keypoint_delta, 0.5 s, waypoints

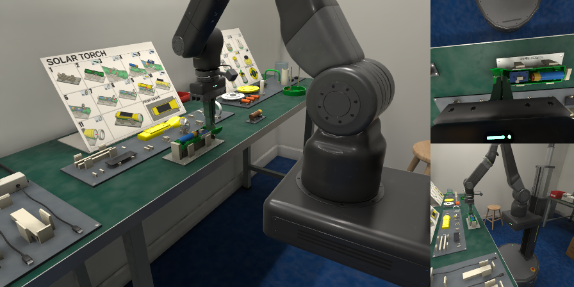R -31 303 839, 0 100 0, -60 0 -80, 1. Base. Camera 370, -2 41 91, 100 5 0

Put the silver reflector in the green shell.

R499503499510499510496499491 B501500500
